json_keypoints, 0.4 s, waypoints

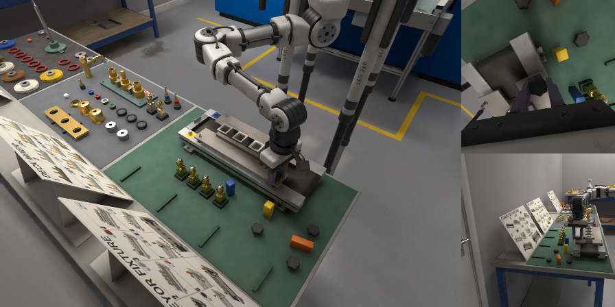R 656 128 103, 0 0 -100, 98 -21 0, 32. Base. Camera 1120 324 715, -54 -42 -73, -61 79 0
{"arm": {"points": [656.8, 128.3, 222.7, 630.6, 133.6, 102.8, 681.8, 122.7, 102.6]}, "base": [0.0, 0.0, 0.000]}

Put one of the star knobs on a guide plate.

{"arm": {"points": [657.2, 127.9, 220.1, 649.3, 134.3, 100.1, 665.1, 121.7, 100.1]}, "base": [-0.1, -0.1, 0.000]}
